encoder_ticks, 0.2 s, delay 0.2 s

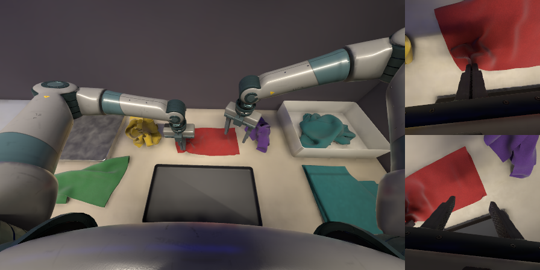R joints 99 31 -119 118 -94 65 -64, 512 -140 127, 0 0 -100, -51 -86 0, 80. L joints 76 31 -103 114 70 -77 87, 493 113 38, -1 0 -100, 1 -100 0, 2. Torso joints 773. Base. Camera 128 2 686, 56 2 -83, 3 -100 0
3177,2406,692,3386,973,2787,1314,80,2912,2404,873,3346,2847,1174,3038,2,773,0,0,2048

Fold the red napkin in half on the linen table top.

3177,2406,692,3385,973,2787,1314,80,2885,2398,863,3328,2818,1189,3036,6,773,0,0,2048
